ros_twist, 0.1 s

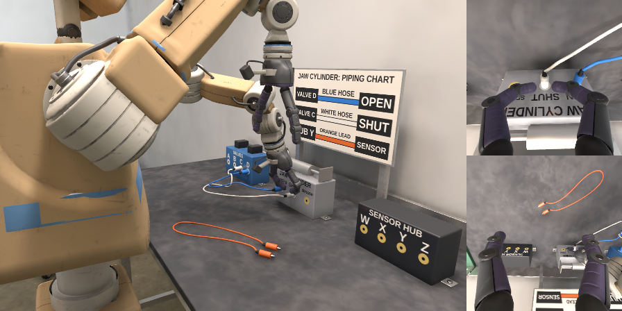R 404 -68 290, 0 0 -100, 0 100 0, 126, tips 0 -74 146, 0 74 147. L 585 106 63, 37 2 -93, -3 100 1, 22, tips 0 20 130, 0 -19 130. Base. Camera -28 -675 426, 46 85 -25, 88 -48 1

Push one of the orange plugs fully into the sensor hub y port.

right_twist: {linear: {x: 0.000, y: 0.000, z: 0.000}, angular: {x: 0.00, y: 0.00, z: 0.00}}
right_gripper: {position: 0.126}
right_thumb: {thumb_x: 0.000, thumb_y: 0.000, thumb_z: 0.000}
right_index: {index_x: 0.000, index_y: 0.000, index_z: 0.000}
left_twist: {linear: {x: -0.027, y: 0.001, z: 0.066}, angular: {x: 0.00, y: 0.00, z: 0.00}}
left_gripper: {position: 0.022}
left_thumb: {thumb_x: 0.000, thumb_y: 0.000, thumb_z: 0.000}
left_index: {index_x: 0.000, index_y: 0.000, index_z: 0.000}
cmd_vel: {linear: {x: 0.000, y: 0.000}, angular: {z: 0.00}}
